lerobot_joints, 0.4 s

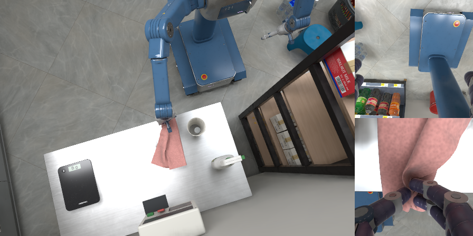R joints 137 33 70 -27 -63 74, 586 -478 40, 0 0 -100, 7 -100 0, 0, tips 0 -12 145, 12 2 147, -12 6 147. L joints 168 0 140 0 -41 90, 307 225 34, -25 0 -97, 0 -100 0, 126, tips 0 75 145, 12 -74 147, -12 -74 147. Torso joints 664. Camera 832 -490 1396, -17 5 -98, 29 96 0
{"right_j1.pos": 136.9, "right_j2.pos": 33.5, "right_j3.pos": 70.4, "right_j4.pos": -26.6, "right_j5.pos": -62.7, "right_j6.pos": 74.1, "right_grip.pos": 0, "right_thumb_x.pos": 0.0, "right_thumb_y.pos": -11.7, "right_thumb_z.pos": 145.2, "right_index_x.pos": 11.5, "right_index_y.pos": 2.2, "right_index_z.pos": 146.9, "right_middle_x.pos": -11.5, "right_middle_y.pos": 5.8, "right_middle_z.pos": 146.9, "left_j1.pos": 167.8, "left_j2.pos": -0.3, "left_j3.pos": 139.9, "left_j4.pos": 0.4, "left_j5.pos": -40.9, "left_j6.pos": 89.7, "left_grip.pos": 100, "left_thumb_x.pos": 0.0, "left_thumb_y.pos": 75.1, "left_thumb_z.pos": 145.4, "left_index_x.pos": 11.5, "left_index_y.pos": -74.1, "left_index_z.pos": 146.5, "left_middle_x.pos": -11.5, "left_middle_y.pos": -74.1, "left_middle_z.pos": 146.5, "t1.pos": 663.5}

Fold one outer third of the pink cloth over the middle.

{"right_j1.pos": 136.8, "right_j2.pos": 33.5, "right_j3.pos": 70.4, "right_j4.pos": -26.5, "right_j5.pos": -62.7, "right_j6.pos": 74.1, "right_grip.pos": 30, "right_thumb_x.pos": 0.0, "right_thumb_y.pos": -28.4, "right_thumb_z.pos": 145.5, "right_index_x.pos": 11.5, "right_index_y.pos": 26.7, "right_index_z.pos": 146.1, "right_middle_x.pos": -11.5, "right_middle_y.pos": 26.4, "right_middle_z.pos": 146.2, "left_j1.pos": 167.8, "left_j2.pos": -0.3, "left_j3.pos": 139.9, "left_j4.pos": 0.5, "left_j5.pos": -40.9, "left_j6.pos": 89.7, "left_grip.pos": 100, "left_thumb_x.pos": 0.0, "left_thumb_y.pos": 75.2, "left_thumb_z.pos": 145.4, "left_index_x.pos": 11.5, "left_index_y.pos": -74.1, "left_index_z.pos": 146.5, "left_middle_x.pos": -11.5, "left_middle_y.pos": -74.1, "left_middle_z.pos": 146.5, "t1.pos": 663.5}
